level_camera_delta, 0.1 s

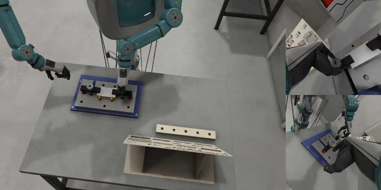R -366 998 736, 0 100 0, 100 0 5, 41, tips 15 8 124, 15 85 125, 6 43 74. L -67 1069 721, 0 100 0, 0 0 100, 26, tips 15 -17 125, 16 -71 126, 7 -45 65. Base. Camera 1180, 3 84 54, 100 -4 0

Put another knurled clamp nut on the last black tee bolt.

R500500500500500500501t500500500i500500500m500500500 L500500500500500500499t502499500i499501500m500500502 B500500500
